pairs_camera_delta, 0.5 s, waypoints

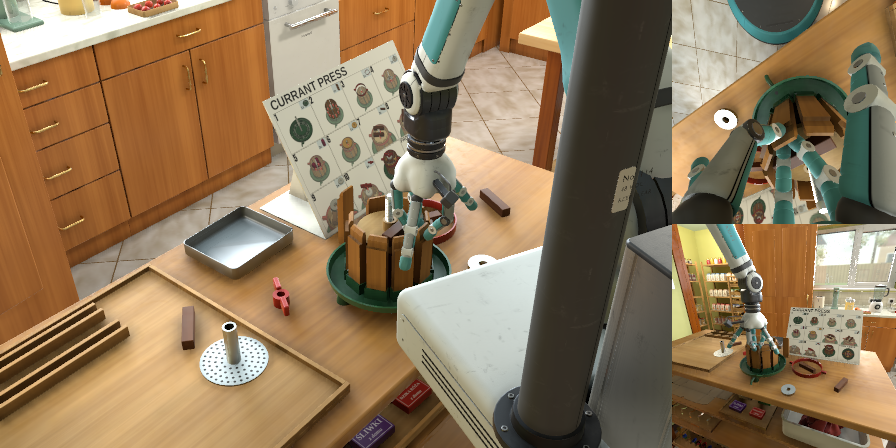R 145 10 1211, 3 83 56, -79 -33 53, 4, tips 0 -11 146, 104 -34 137, 6 8 147, -6 8 146, -105 -34 136. Base. Camera 847, -3 -83 -56

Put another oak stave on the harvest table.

position x=+18 y=-19 z=-42 grip=-4 thumb thumb_x=+0 thumb_y=+16 thumb_z=-10 index index_x=-9 index_y=+3 index_z=+6 middle middle_x=-9 middle_y=-13 middle_z=-9 ring ring_x=+8 ring_y=-11 ring_z=-9 little little_x=+10 little_y=+3 little_z=+6 | base forward=+0 left=+0 turn_left=+0.0
